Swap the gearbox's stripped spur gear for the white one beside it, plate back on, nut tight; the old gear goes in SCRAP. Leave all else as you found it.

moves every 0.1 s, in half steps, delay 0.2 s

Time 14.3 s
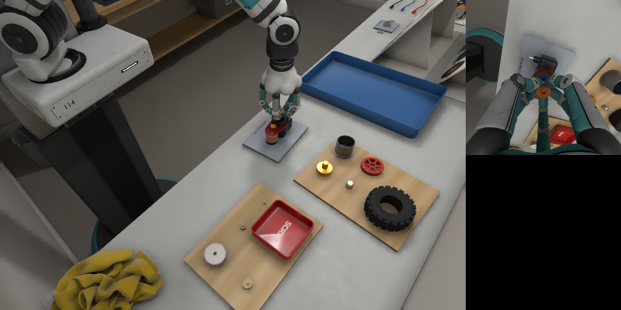C549 R518643415500600500546500411020t500483646i516495646m510515646r489515645l483494646e443510416

R497496499500394500500
R497496499500394500500
R497496499500396500500
R497496499500396500500
R497496499500394500500
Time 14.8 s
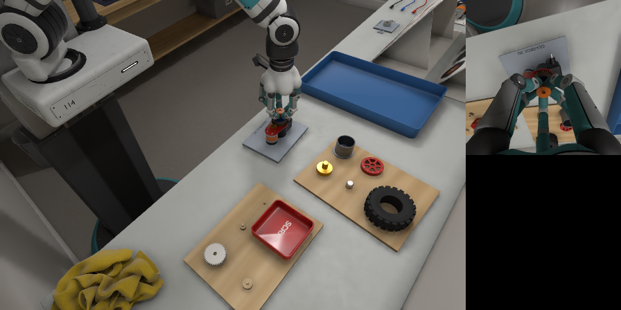C549 R517643415500600500599500488020t500483646i516495646m510515646r489515645l483494646e443510416

R497496499500394500500
R498496501500394500500
R498496501500394500500i474507482m484476481l525510482
R498496501500396500500
R498496501500396500500
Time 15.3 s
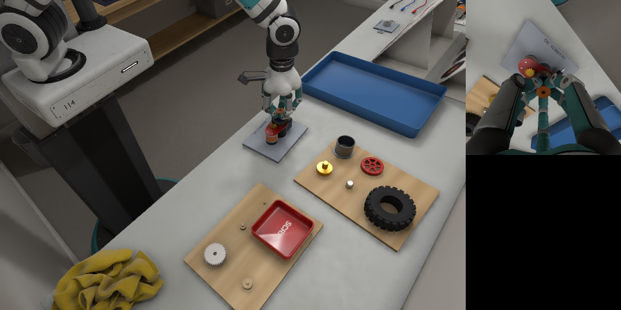C549 R517643415500600500573500569020t500483646i516495646m510515646r489515645l483494646e443510416

R498496501500394500500
R498496501501394497500
R498496501501394497500
R497496502500394500500
R497496502500396500500
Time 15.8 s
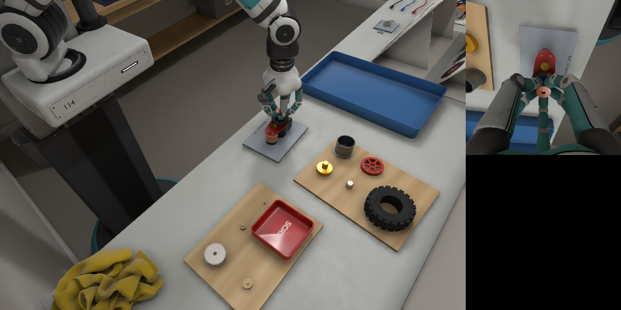C549 R518643415500600500475500597020t500483646i516495646m511514646r489515645l483494646e443510416

R497496502500396500500
R496496501500394500500
R496496501500396500500
R496496501500426500500
R496496501500466500500
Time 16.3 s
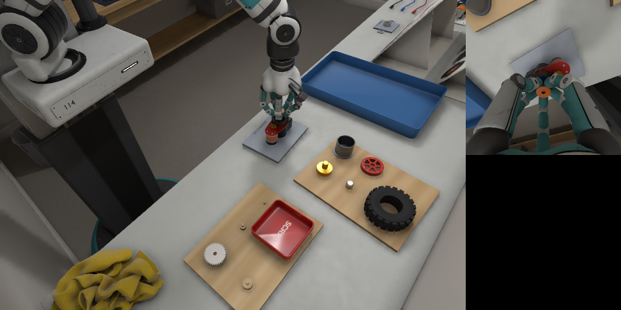C549 R518643415500600500410500543020t500483646i516494646m511514646r489515645l483494646e443511416

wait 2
Rt500519489i476507484m485479484r514480485l523509484
R496494501t500509496i489503494m493490494r507490494l511504494
Rt500499500i499500500m500499500r501500500l501500500
Ri501500500m500501500r500501500l499500500
Rt500500499m500500499
